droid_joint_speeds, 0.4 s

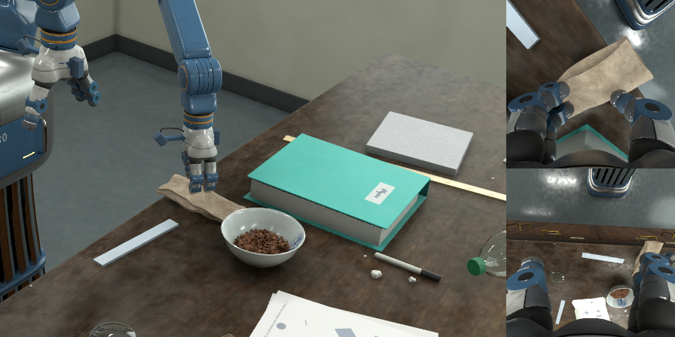R joints -13 26 -8 95 -19 62 -75, 486 -174 1169, 0 0 -100, 0 100 0, 115, tips 0 -72 116, 15 70 117, -15 70 117. L joints 7 66 21 71 -48 52 -4, 604 96 953, 8 -5 -100, -79 61 -9, 48, tips 0 36 116, 16 -34 118, -15 -34 118. Torso joints 291. Camera 1430 -1161 1833, -42 76 -49, 84 53 10

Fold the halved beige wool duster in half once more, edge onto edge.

[0.00, 0.00, 0.00, 0.00, 0.00, 0.00, 0.00, 0.00, 0.000, 0.000, 0.000, 0.000, 0.000, 0.000, 0.000, 0.000, 0.000, -0.12, -0.41, -0.34, 0.74, -0.02, -0.71, 1.22, 0.56, 0.000, 0.000, 0.000, 0.000, 0.003, 0.000, 0.000, 0.000, 0.000, 0.000]
